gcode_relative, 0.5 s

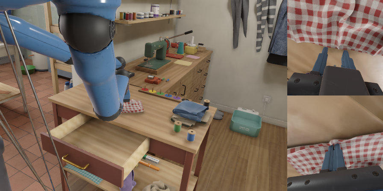R 601 30 837, 21 17 -96, -63 77 0, 2. L 716 121 849, 13 10 -99, -63 77 0, 36. Base. Camera -302 -546 1419, 82 40 -42, 46 -88 7

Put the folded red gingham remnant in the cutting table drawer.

T1 G91 G1 X0.0 Y0.0 Z0.0 A0.0 B0.0 C0.0 S5.0
T2 G91 G1 X2.0 Y2.7 Z-9.8 A1.9 B-2.7 C-0.1 S36.1
